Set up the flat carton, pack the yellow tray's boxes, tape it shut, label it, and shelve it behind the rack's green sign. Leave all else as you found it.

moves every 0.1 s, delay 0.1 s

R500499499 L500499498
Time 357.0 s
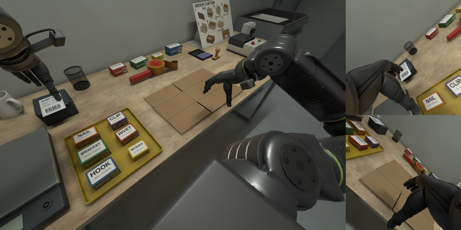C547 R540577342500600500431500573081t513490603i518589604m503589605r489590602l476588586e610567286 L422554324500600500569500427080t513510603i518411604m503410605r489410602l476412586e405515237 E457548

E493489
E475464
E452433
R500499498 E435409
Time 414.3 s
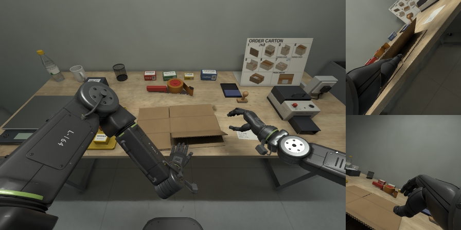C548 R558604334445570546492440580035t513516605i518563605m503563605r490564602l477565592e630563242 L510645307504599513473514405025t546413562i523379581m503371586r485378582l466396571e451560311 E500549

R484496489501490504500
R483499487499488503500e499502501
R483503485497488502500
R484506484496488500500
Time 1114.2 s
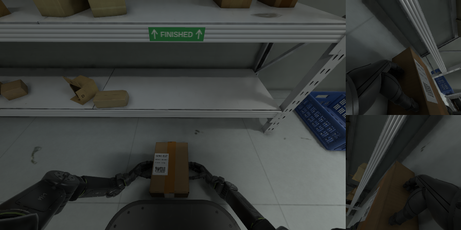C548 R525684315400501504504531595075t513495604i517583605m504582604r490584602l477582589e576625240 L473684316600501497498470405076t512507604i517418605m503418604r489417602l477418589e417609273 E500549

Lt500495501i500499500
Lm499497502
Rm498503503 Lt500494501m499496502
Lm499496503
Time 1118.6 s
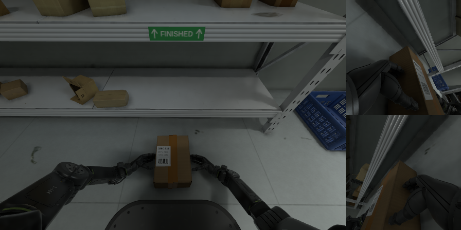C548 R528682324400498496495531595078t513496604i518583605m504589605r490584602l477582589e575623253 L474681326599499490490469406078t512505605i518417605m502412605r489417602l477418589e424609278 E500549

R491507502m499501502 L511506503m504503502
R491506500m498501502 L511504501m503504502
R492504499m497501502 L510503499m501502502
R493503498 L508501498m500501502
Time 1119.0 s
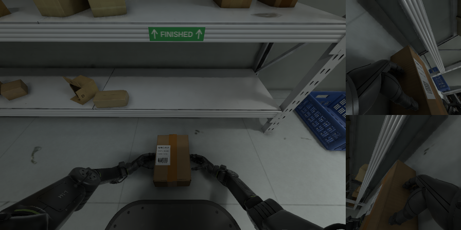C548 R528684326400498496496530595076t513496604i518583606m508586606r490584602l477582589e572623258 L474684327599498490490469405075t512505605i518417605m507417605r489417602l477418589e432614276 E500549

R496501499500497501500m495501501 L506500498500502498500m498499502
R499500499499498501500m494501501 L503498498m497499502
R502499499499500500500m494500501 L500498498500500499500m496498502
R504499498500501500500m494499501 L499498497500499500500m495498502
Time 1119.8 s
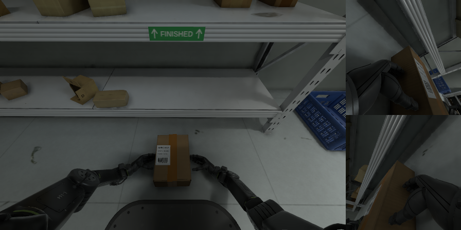C548 R530684324400499499499528596075t513496604i518583606m501584606r490583602l477582589e572623255 L474684326600499494494472404075t512505605i518417606m503416607r489417602l477418589e428613276 E500549

R499501490505505499500m502499499 L500500489505496501500m501501499
R499501489505504499500 L500500489504496501500m501501499
R499501489504503499500 L500501490504497501500
R500501492 L500501493
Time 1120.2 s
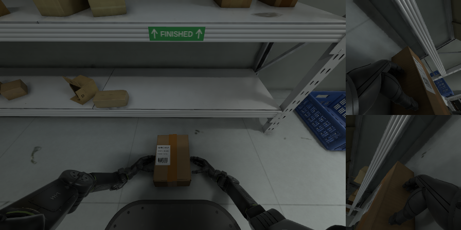C548 R529685321400500504504523597074t513496604i518583606m503583605r490583602l477582589e572625250 L474684323600500498498476403075t512505605i518417606m503417606r489417602l477418589e424612274 E500549

R500501495501502500500 L501500496502499500500
hold
L500499499
R500500500500500500500
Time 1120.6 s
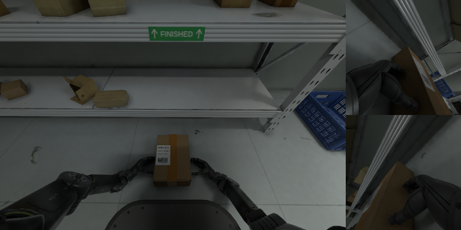C548 R529685320400500505505522597074t513496604i518583606m503583605r490583602l477582589e572625248 L474684322600500499499478402075t512505605i518417606m503417606r489417602l477418589e424613274 E500549

hold
hold
R498499500 L502500500500499500500
R497499501500499500500 L503500499
R496499501 L506500498
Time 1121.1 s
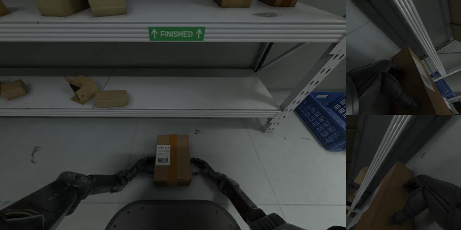C548 R529685320400500505505523597074t513496604i518583606m503583605r490583602l477582589e571625248 L474684322600500500500478402075t512505605i518417606m503417606r489417602l477418589e424613273 E500549

R495499502500498500500 L507500498500499500500
R494499502 L508500499
R493499501 L508500499500499500500
R500499500500500500500 L500499500500500500500
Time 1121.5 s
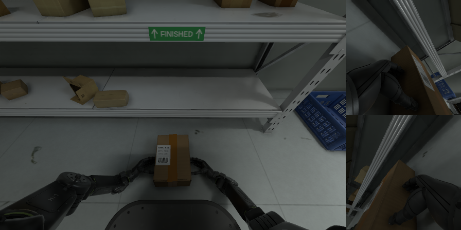C548 R528685321400500503503523597075t513495604i518583606m503583605r490583602l477582589e571625250 L476685321600500501501478402075t513505604i518417606m504418605r489417602l477418589e424613273 E500549

Lt500499500m500499500
hold
hold
hold
hold
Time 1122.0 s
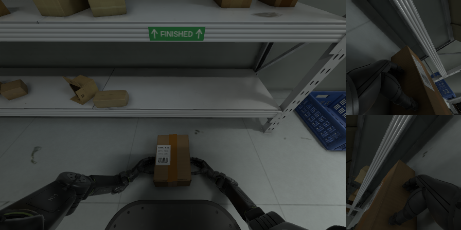C548 R528685321400500504503523597075t513496604i518583606m503583605r490583602l477582589e571625249 L475684321600500501501478403075t512505604i518417606m503417605r489417602l477418589e424613273 E500549

hold
R499500499 L501499500
R498500499 L502499500t501499500
R497499499 L503499500
R496498499 L504500499
R495498499 L505500499
R495498500 Lt501498501
R500499500500500500500 L500499500
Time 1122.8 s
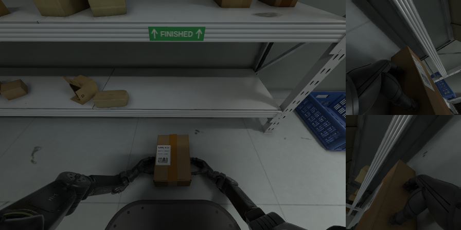C548 R528685321400500503503523597074t512496604i518583606m503583605r490583602l477582589e571625249 L476684321600500501501478402075t513505604i518417606m504417605r489417602l477418589e424613273 E500549

hold
Rm501500501
Rt501499501
hold
hold
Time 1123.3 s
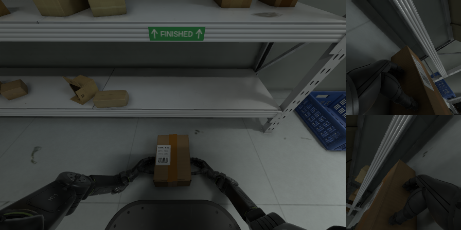C548 R528685321400500503503523597075t512495605i518583606m503583605r490583602l477582589e571625249 L475684321600500500501478402075t512504605i518417606m504417605r489417602l477418589e424613273 E500549

hold
Rt501499500e506498504
Re510497506
Re512496507
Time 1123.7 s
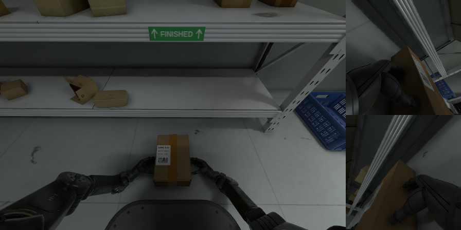C548 R528685321400500503503523597075t513495605i518583606m504583605r490583602l477582589e573625250 L475684321600500501501478402075t512504605i518417606m504417605r489417602l477418589e424613273 E500549

Rt501500499
hold
hold
Lt501499500
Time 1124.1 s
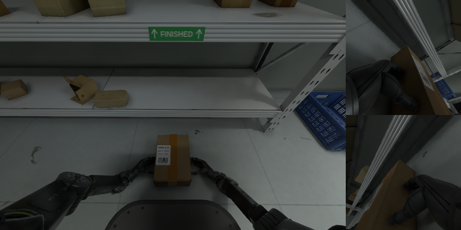C548 R528685321400500503503523597075t513495604i518583606m504583605r490583602l477582589e575624250 L475684321600500501501478402075t512504605i518417606m504417605r489417602l477418589e424613273 E500549

Rm499500500
Rt499500501
hold
E501494
E501477
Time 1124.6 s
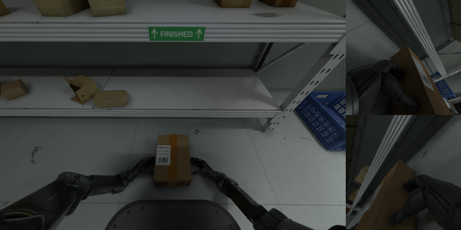C548 R528685321400500503503523597075t513495605i518583606m503583605r490583602l477582589e575624250 L475684321600500501501478402075t513504604i518417606m504417605r489417602l477418589e424613273 E500548

E501457
Rt500501499 E500449
E500461
hold
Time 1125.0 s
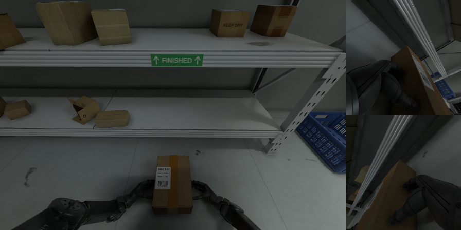C538 R528688318400500503503523597075t513496605i518583606m503583605r490583602l477582589e575628248 L476688319600500500500478402075t513504604i518417606m504417605r489417602l477418589e424616271 E500538

hold
hold
hold
Rt500499501
hold
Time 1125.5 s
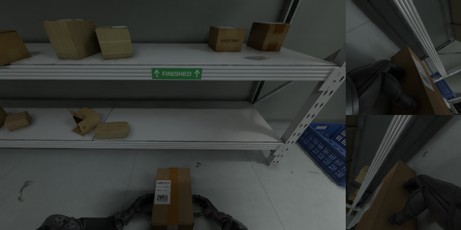C536 R528689318400500504504523597075t513496604i518583606m503583605r490583602l477582589e575628248 L476689319600500500500478402075t513504604i518417606m504417605r489417602l477418589e424617271 E500537

hold
R499500500 L501500500
R498500499 L502500500
R497500500t500500499m500500499 L503500499
R495499500
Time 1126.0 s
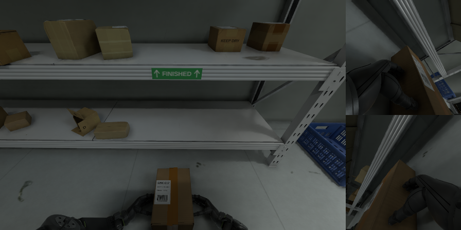C536 R528689318400500504504523597075t513496605i518583606m503583605r490583602l477582589e575628248 L476689319600500500500478402075t513505604i518417606m504417605r489417602l477418589e424617271 E500537

R495499500e495502497 L504499498
R494498500t499501499 L505499498
R493499500m500499501 L506499499
R493499500 L507500499m500501500
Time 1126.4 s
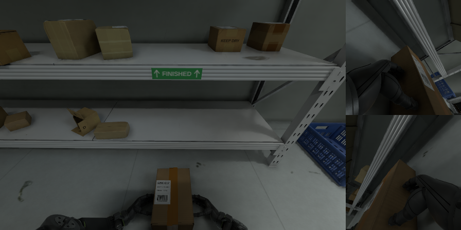C536 R528689318400500503503523597076t512494604i518583606m503583604r490583602l477582589e574629247 L476689319600500500500478402075t513504604i518417606m503416605r489417602l477418589e423617271 E500537

R492499500t500502501e492503495 L508500499m500502501
hold
Rt500503501
R491499499m501499502 L509500499
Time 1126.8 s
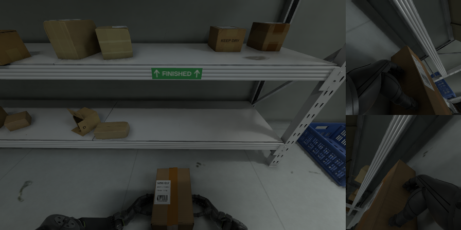C536 R528689318400500503503523597076t512494604i518583606m503583604r490583602l477582589e573629247 L476689319600501500500478402075t513505604i518417606m504416605r489417602l477418589e423617271 E500537

hold
Rt500504501 Lm499502501
hold
R491499500501500500500
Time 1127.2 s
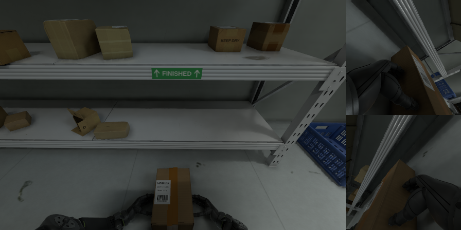C536 R528689318400501504504523597076t513495604i518583606m503583605r490583602l477582589e573629246 L476689319600501500501478402075t513505604i518417606m504417605r489417602l477418589e423617271 E500537

hold
Lt500498501
Lt500497501
R491498500t499505502 L509499498
R491497500 L509498498
R492496500 L509496499
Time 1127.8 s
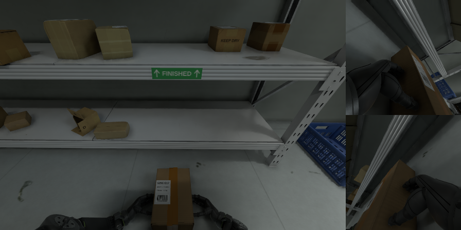C536 R528689318400501504504523597076t513495605i518583606m503583605r490583602l477582589e573629246 L476689319600501500500478402075t513505605i518417606m503417605r489417602l477418589e423617271 E500537

R492493500 L510495499t500498500
R493491500e497501492 L511493500
R494490500t501504500 L512491501500500500500
R495489501m503499501 L512489502m501502502
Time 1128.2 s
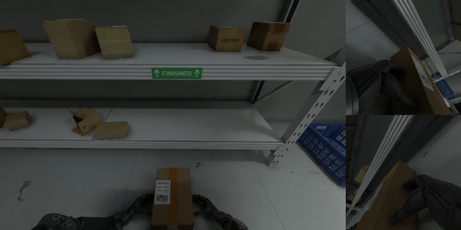C536 R528687318400502504504523597075t509496605i518583606m502584605r490583602l477582589e574629244 L476688319600501501501478403075t510505604i518417606m501417605r489417602l477418589e421615272 E500537

R495489502t505504500 L513487503t505497501m502502502
R497487504m503498501 L514486503t507497501
R499486505t506504501 L516485502500499499500t508497501
R501484505t507504501m503497501 L517484502t509498501m503503501
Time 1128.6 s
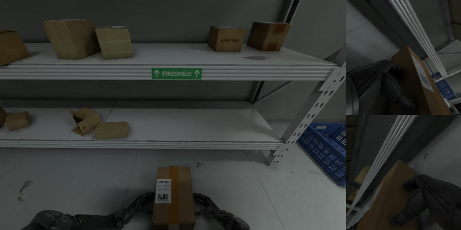C536 R530685319400502504504523597075t509496604i518583606m503585605r490583602l477582589e576629242 L477685320600502501501477403075t508504604i518417606m501416606r489417602l477418589e417612273 E500537

R502484505t507504501 L519483503t509498501
R501485504t507504501m503497501 L518484504t509498501m504503501
R500486504501500501500t507505501 L517486504t508497501
R497489503 L515489503
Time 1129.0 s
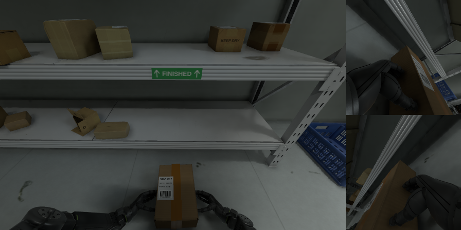C536 R533680320400501503503523597076t512495604i518583606m504584606r490583602l477582589e580628241 L480680321600502501502477403075t512505604i518417606m503417606r489417602l477418589e415610274 E500537

Lm503503500
R493496500500500501500
Rt504505502m501497500 L510496500
hold
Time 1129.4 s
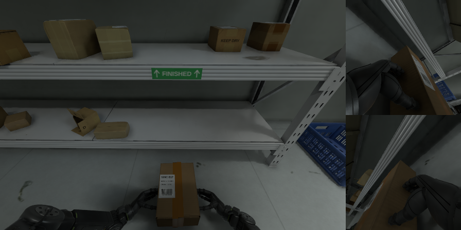C536 R534679321400501503503523597075t513495604i518583606m504584606r490583602l477582589e581627241 L481679321600502501502477403075t514505604i518417606m504417605r489417602l477418589e414609275 E500537

Lt504496501m501502501
Rm501497501
Lt503495501
Lm501501501
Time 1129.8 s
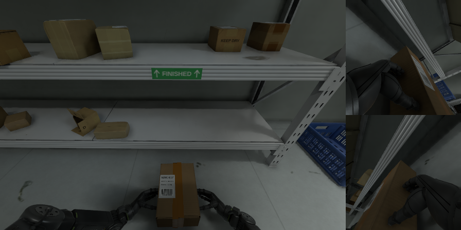C536 R534679321400501503503523597075t514495605i518583606m503583605r490583602l477582589e581627241 L482679321600502501501477403075t514505604i518417606m504418605r489417602l477418589e414609275 E500537

R493496500t503506501 L510496501
R494492501 L512491502t503495501m501501501
R497486503 L515485503
R500479505 L518478505
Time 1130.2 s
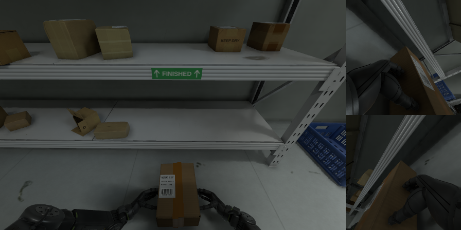C536 R534678321400501503503523597075t513495605i518583606m503583605r490583602l477582589e582627240 L482678322600502501501477403075t513505604i518417606m504417605r489417602l477418589e413608275 E500537

R502474506t503506501 L521474506m501501501
R501471505 L521472506
R501470505 L521470506
R500470505 L520469506
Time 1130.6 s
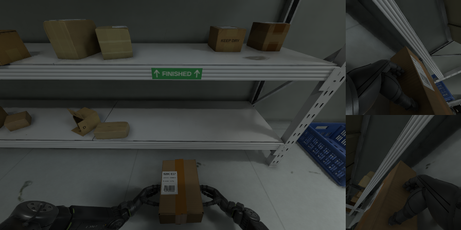C536 R538671323400501503503523597075t513495604i518583606m503583605r490583602l477582589e588625238 L485671323600502501502477403075t512505604i518417606m503417605r489417602l477418589e409604276 E500537

R500471505 L520469506t505494502
R499471505m502497501 L519469504
R499471504 L519470503
R497470503t504507501 L517469502t506494501
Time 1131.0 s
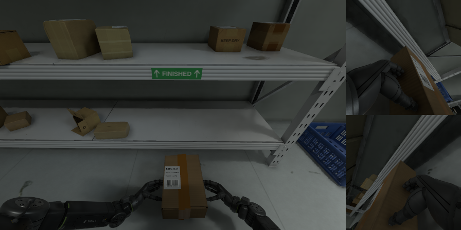C536 R541662325400501503503523597076t512495604i518583606m503583605r490583602l477582589e594622236 L488662325600502501502477403075t511505605i518417606m503417605r489417602l477418589e405600277 E500537

R496470502 L516469502t507494501m501500501e493491502
R493470501m502497501 L514468501
R492470501 L513468500t507494501
R490470500t504508501 L512467500
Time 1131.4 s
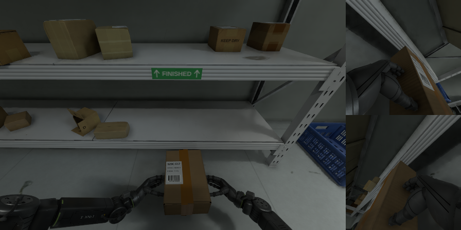C536 R542653326400501502503523597076t512495604i518583606m503583605r490583602l477582589e599618235 L490653326600502501502477403075t511504605i518417606m503417605r489417602l477418589e401596277 E500537

R490469500e514490499 L512467500t508494501
R490469500 L512467500
R490468500 L513467500
R490468499t503509502 L513467499m502501501
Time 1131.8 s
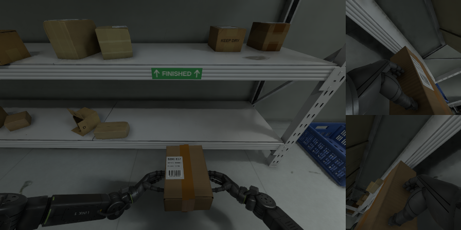C536 R543644326400501502503523597076t513494604i518583606m503583605r490583602l477582589e605614235 L491643326600502501502477403074t512504604i518417606m503416605r489417602l477418589e397592275 E500537

R490468499 L512467499
R489468498 L512467500t508495501e496492501
R489468498t503510502 L511468501m502502501
R488468498 L510468502
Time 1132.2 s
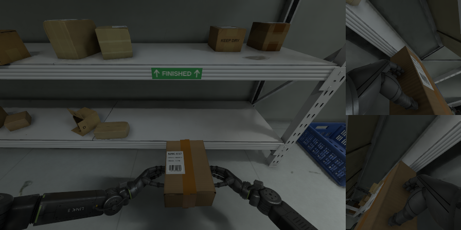C536 R543634326400501502502523597076t513494604i518583606m503583605r490583602l477582589e610609235 L491634326600502501502477403075t512504604i518417606m504416605r489417602l477418589e393588274 E500537

R488468498t503510502 L510468502
R489468499t503510502m502497502 L510467501
R490468499e514483507 L510467500
R490468499t503510502 L511467499m500501501
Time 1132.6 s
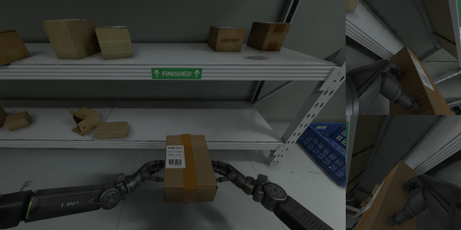C536 R543625327400501502503523597075t513495604i518583606m503583605r490583602l477582589e615603236 L491624327600502501501477403075t513505604i518417606m504417605r489417602l477418589e390584273 E500537

R489470498 L511470499
R490475498 L511475498
R489481498 L510481498t506494501
R489488498m503497501 L510488498
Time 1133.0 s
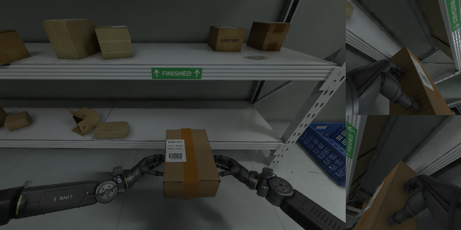C536 R543616327400501502503523597075t513495605i518583606m503583606r490583602l477582589e619597237 L491616327600502501502477403075t513505604i518417605m504417605r489417602l477418589e388580272 E500537

hold
Rt502510501
hold
Lt506494501
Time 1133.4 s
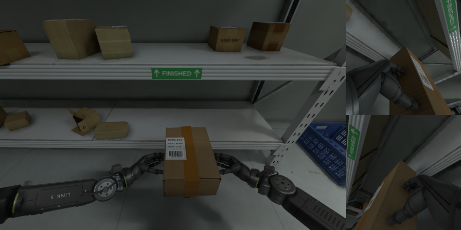C536 R543614327400501502502523597075t513495604i518583606m503584605r490583602l477582589e619597237 L491614327600502501502477403075t513505604i518417605m503417605r489417602l477418589e388580272 E500537

hold
R489493497t501510502 L510493498
R489486497m502496501 L510487498
R489478498 L510480498
R489472498 L509474499m500502502
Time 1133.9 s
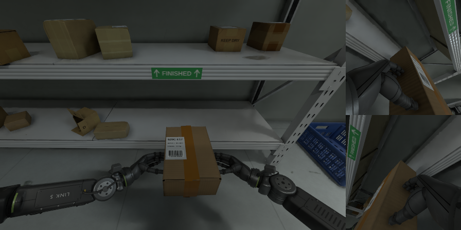C536 R543612327400501502502523597075t512496605i518583606m503584605r490583602l477582589e621595238 L491612327600502501502477403075t512505604i518417605m503416605r489417602l477418589e387578272 E500537

R489469499t502510501m503496501 L509469499
R489467499 L509466498
R488467498t503510501 L508466498
R488467498 L507466498m501503501
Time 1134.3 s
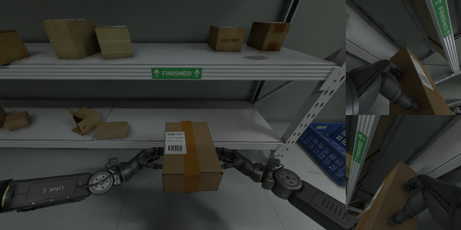C536 R543603327400501502502523597075t512495604i518583606m503583605r490583602l477582589e624587240 L491603327600502501502477403075t512504604i518417605m503416605r489417602l477418589e385572272 E500537

R487467498 L507466498
R487468498m502496501 L508466498m502503501
R488468498 L509467498t507495502m502504501
R489469497t504511502 L510468498
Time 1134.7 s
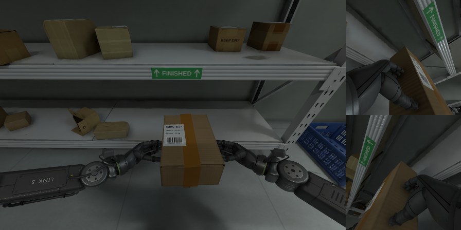C536 R542593328400501502502523597076t512495604i518583606m504583605r490583602l477582589e627580243 L490593327600502502502477403075t513504604i518417605m503416605r489417602l477418589e383565271 E500537

R490469497 L510469498
R491470496t504513502 L510470498
R490471496 L510470499m502503502
R489472496t505513503m502498502 L510470499
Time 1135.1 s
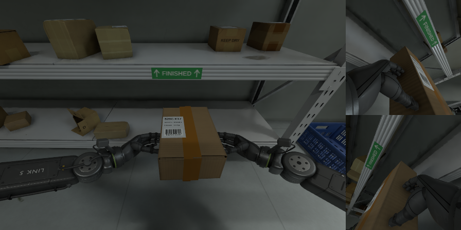C536 R541583328400501502502523597076t512494604i518583606m504582605r490583602l477582589e629572245 L489584327600502502502477403075t513505605i518417605m503417605r489417602l477418589e382559270 E500537

R489473496t505514503 L510470499
R490474496m501499502 L511470498t506493501
R491475496 L512471498
R491476495 L513472498t506493501i499500500m501501503
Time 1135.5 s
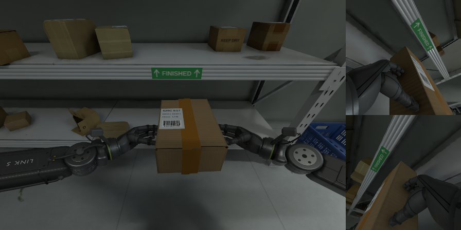C536 R539574328400501502502523597076t511494604i518583606m504582605r490583602l477582589e630565247 L488575328600501502502477403075t513506605i518417605m504418605r489417602l477418589e381553269 E500537

R491476495t506514502e502482504 L513473497
R491476495m501500502 L514473496t505492501
R491477496 L514473496
R500499499500500500500t506513502 L500499499i501500500m501500502
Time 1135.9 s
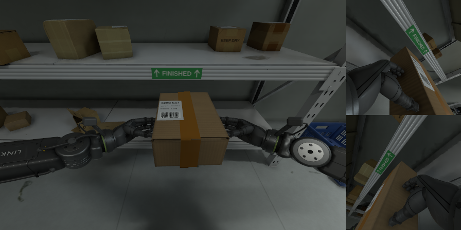C536 R538566328400501503503523597075t512495604i518583605m503582605r490583602l477582589e630560247 L486567328600501502502477403076t513507604i517417605m503419605r489417602l477418589e381548267 E500537

R501504500 L501504499500500500500m501499503
Rt506511501 L502507500t504492501m502500502
Rt506506500 Lt504497501
Rt506502500 Lm502502500
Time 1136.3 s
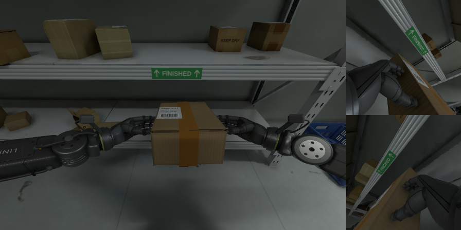C536 R538567328400501502502523597066t512504606i518583605m504583606r490583602l477582589e630561248 L485568328600501501502477403069t514498605i518417605m504416607r489417602l477418589e380549266 E500537

Rt506498500 Lt505502501m500501499
R500499498t505495500m499501499 Lt507502500m499500498
Rt501493500 Lt502502500m498499498
Rt496493499 Lt497504499
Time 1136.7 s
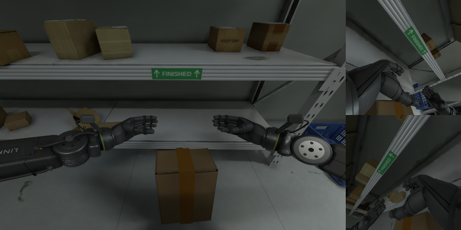C536 R538566328400501502502523597067t518503606i518583605m504582606r490583602l477582589e630561248 L486567328600501501501477403070t517501606i518417605m504418606r489417602l477418589e381549267 E500537

Rt495494499 Lt496503499
hold
hold
Lt499501500
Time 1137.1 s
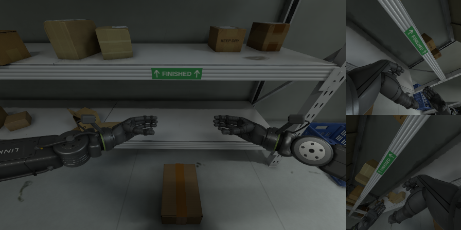C536 R538566328400501503503523597074t513496605i518583605m503583606r490583602l477582589e630560248 L486567328600501502502477403074t513504605i518417605m503417605r489417602l477418589e381548267 E500537

hold
hold
hold
hold
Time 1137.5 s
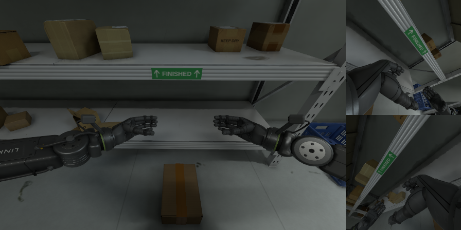C536 R538566328400501503503523597074t513496605i518583605m503583606r490583602l477582589e630560248 L486567328600501502502477403075t513505605i518417605m503417605r489417602l477418589e381548267 E500537

B498495500
B494484501
B489473502
B488471502
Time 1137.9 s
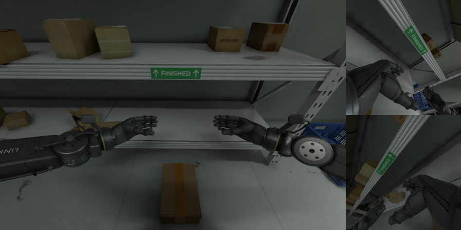C536 R539566328400501503503523597074t513496605i518583605m503583606r490583602l477582589e632560247 L486567328600501502502477403075t513505605i518417605m503417605r489417602l477418589e383548266 E500537

B491479502
hold
hold
hold
